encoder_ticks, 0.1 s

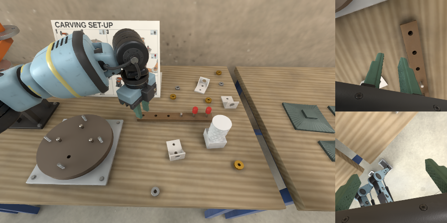R joints 133 111 -76 133 -75 111 -120, 253 -482 204, -1 0 -100, -58 -82 1, 110. L joints 112 23 -78 95 -97 99 -51, 520 83 102, 0 0 -100, 86 -52 0, 26. Torso joints 355. Base. Head 0 50. Camera 209 0 471, 64 0 -77, 0 -100 0
3556,3306,1184,3562,1192,3317,682,110,3327,2314,1158,3124,945,3176,1466,26,355,0,0,2048,2048,2617

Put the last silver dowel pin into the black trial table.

3556,3306,1184,3561,1193,3316,681,110,3337,2218,1149,3020,931,3166,1458,26,355,0,0,2048,2049,2617
